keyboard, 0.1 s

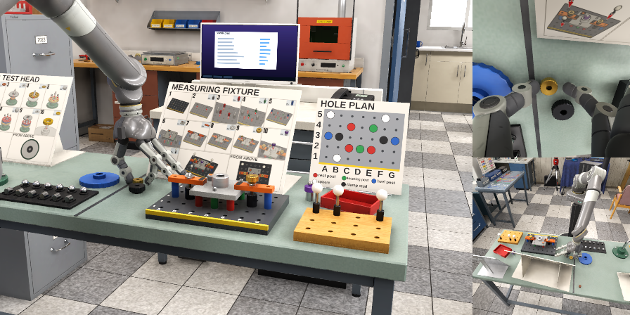R -269 435 1391, 8 100 -3, 93 -8 -36, 37, tips 0 -31 176, 30 122 159, 0 29 178, -30 125 157. Base. Camera 440, 0 26 97, 100 -1 0

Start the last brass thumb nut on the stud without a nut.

> a1 f1 w1 x5 thumb 0 5 0 middle 0 -5 0
